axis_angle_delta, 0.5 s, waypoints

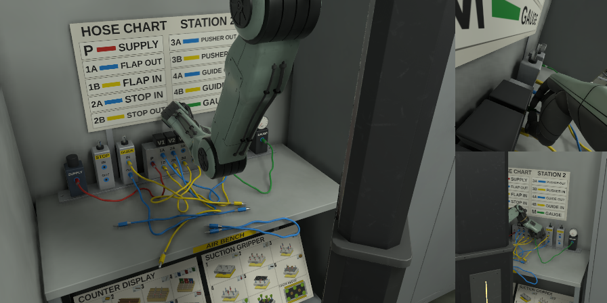R 419 -530 63, 19 -23 -95, -75 -66 1, 1, tips 19 42 128, 24 70 131, 8 54 75, -14 52 67. Base. Camera -57 642 733, 28 -84 -46, -95 -32 0

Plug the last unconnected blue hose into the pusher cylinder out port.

position: 0.0 0.1 -0.1; rotation: 0.32 0.73 0.60 0.1; gripper: 0.5; thumb: 0.2 -0.3 0.0; index: 0.0 0.4 -0.1; middle: 0.0 -0.1 0.7; ring: 0.0 -0.2 0.6
base: 0.0 0.0 0.0
